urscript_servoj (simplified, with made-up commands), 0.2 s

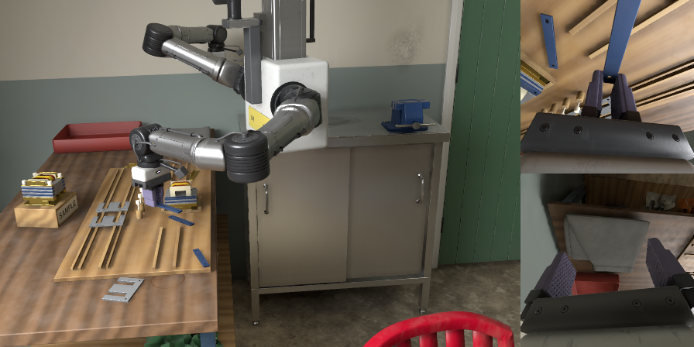R joints 115 29 69 119 67 86 29, 48 -623 283, 0 0 -100, 0 100 0, 94. L joints 85 50 -88 112 86 -89 4, 484 233 118, 0 1 -100, 84 54 0, 15. Torso joints 305. Base. Camera 682 1652 703, -32 -88 -35, -94 35 -2
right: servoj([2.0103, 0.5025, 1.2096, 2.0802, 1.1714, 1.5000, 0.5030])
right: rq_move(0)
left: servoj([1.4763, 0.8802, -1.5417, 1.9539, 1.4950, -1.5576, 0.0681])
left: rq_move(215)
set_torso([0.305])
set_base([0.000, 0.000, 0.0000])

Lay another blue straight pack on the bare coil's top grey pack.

right: servoj([2.0108, 0.5030, 1.2093, 2.0793, 1.1711, 1.5007, 0.5033])
left: servoj([1.4807, 0.7671, -1.5181, 1.9821, 1.5106, -1.5861, 0.3730])
left: rq_move(255)
set_base([0.000, 0.000, -0.0002])
